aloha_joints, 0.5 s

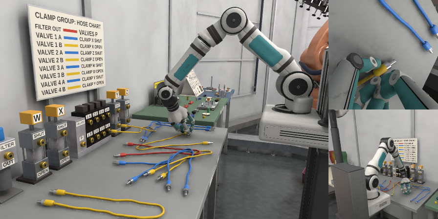R joints -12 39 102 155 -64 42, 515 1 20, -28 -45 -85, -95 27 17, 26, tips 0 -20 146, -20 7 93, 12 16 146, -13 18 147, 12 4 124. Torso joints 670. Base. Camera 123 1132 393, 40 -89 -22, -91 -42 1
[-0.214, 0.685, 1.785, 2.701, -1.122, 0.735, 0.16, 0.000, -0.020, 0.146, -0.020, 0.007, 0.093, 0.012, 0.016, 0.146, -0.013, 0.018, 0.147, 0.012, 0.004, 0.124, 0.670, 0.000, 0.000, 0.000]

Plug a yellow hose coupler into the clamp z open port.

[-0.215, 0.689, 1.782, 2.701, -1.120, 0.736, 0.11, 0.000, -0.016, 0.146, -0.020, 0.007, 0.094, 0.012, 0.016, 0.146, -0.009, 0.011, 0.147, 0.013, 0.004, 0.124, 0.670, 0.000, 0.000, 0.000]
